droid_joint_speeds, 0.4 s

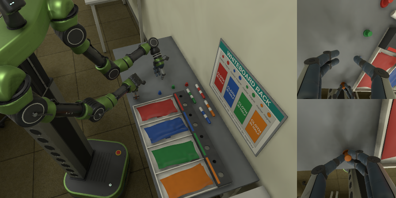R joints -63 33 49 37 -62 113, 310 347 19, 0 0 -100, 46 -89 0, 3, tips 0 -11 145, 12 12 147, -12 7 146. L joints 48 17 82 50 -103 93, 471 499 81, 8 -16 -98, 63 -75 17, 35, tips 0 26 146, 12 -26 146, -12 -25 147. Torso joints 648. Base. Camera 622 -603 1227, -14 60 -78, 99 15 -6

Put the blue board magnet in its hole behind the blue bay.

[0.01, -0.04, 0.20, -0.04, -0.13, 0.10, 1.00, 0.000, 0.000, 0.000, 0.000, 0.000, 0.000, 0.000, 0.000, 0.000, 0.00, 0.00, 0.00, 0.00, 0.00, 0.00, 0.72, 0.000, 0.000, 0.000, 0.000, 0.000, 0.000, 0.000, 0.000, 0.000, 0.000, 0.000, 0.000, 0.000]
